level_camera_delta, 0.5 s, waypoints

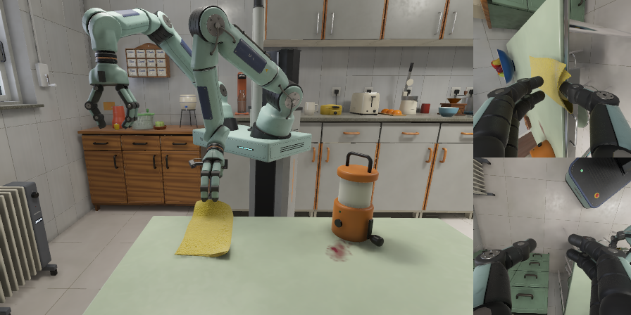R -394 90 820, 1 100 0, 100 -1 -1, 58, tips 0 -41 176, 15 39 178, -15 40 178. L -76 304 693, -1 56 -83, 1 83 56, 29, tips 0 27 176, 15 -25 178, -15 -25 178. Camera 345, 0 25 97, 100 0 0

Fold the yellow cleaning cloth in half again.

R500500500500500500499t500500500i500500500m500499500 L500506502500500500484t500492500i500509500m500509500
